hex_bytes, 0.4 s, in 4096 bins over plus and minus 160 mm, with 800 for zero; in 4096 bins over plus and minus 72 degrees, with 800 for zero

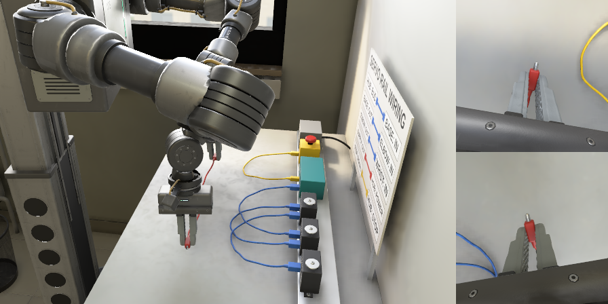R -80 616 693, 2 99 -16, -100 2 2, 11. L -30 617 1061, 6 99 15, 97 -2 -23, 11. Base. Camera 681, 1 50 87, 100 -1 0

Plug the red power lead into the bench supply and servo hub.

3CF4BF78C8D487B5B6FFFB1CA388BA72487CA6CFFF800800800
